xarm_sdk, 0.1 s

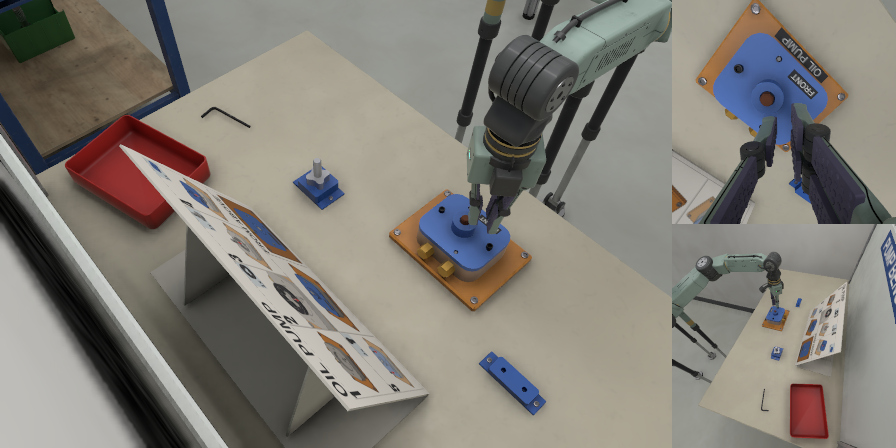R 737 346 120, 0 0 -100, -70 71 0, 13. Base. Camera 1191 578 766, -36 -45 -82, -78 63 -1
arm.set_servo_cartesian([737.0, 346.3, 119.7, 179.9, 0.1, -135.5])
arm.set_gripper_position(92)
base.move(0.0, 0.0, 0.0)

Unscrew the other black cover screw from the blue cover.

arm.set_servo_cartesian([737.4, 338.6, 122.3, 180.0, 0.1, -161.4])
